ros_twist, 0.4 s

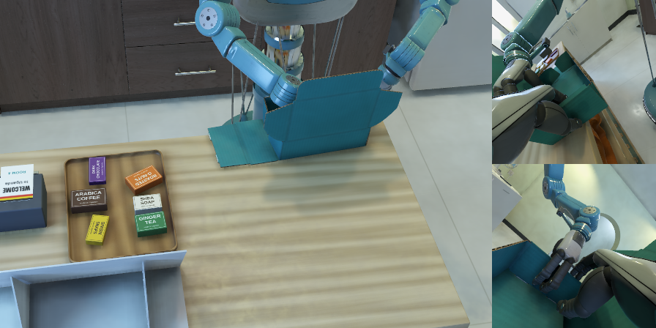R 485 69 872, 3 49 -87, 4 87 49, 54, tips 15 13 124, 21 82 126, 4 83 126. L 433 108 829, 0 0 -100, -20 98 0, 6, tips 16 -47 123, 21 -67 124, 4 -69 124. Base. Camera 1845 -530 2222, -67 16 -73, 18 98 5

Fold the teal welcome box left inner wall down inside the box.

right_twist: {linear: {x: -0.006, y: 0.002, z: 0.070}, angular: {x: 0.00, y: 0.00, z: 0.00}}
right_gripper: {position: 0.046}
right_thumb: {thumb_x: 0.000, thumb_y: 0.000, thumb_z: 0.000}
right_index: {index_x: 0.000, index_y: -0.001, index_z: -0.003}
right_middle: {middle_x: 0.000, middle_y: -0.004, middle_z: -0.002}
left_twist: {linear: {x: 0.000, y: 0.000, z: 0.000}, angular: {x: 0.00, y: 0.00, z: 0.00}}
left_gripper: {position: 0.000}
left_thumb: {thumb_x: 0.008, thumb_y: -0.064, thumb_z: -0.043}
left_index: {index_x: -0.002, index_y: 0.047, index_z: -0.017}
left_middle: {middle_x: 0.003, middle_y: 0.025, middle_z: -0.010}
cmd_vel: {linear: {x: 0.000, y: 0.000}, angular: {z: 0.000}}
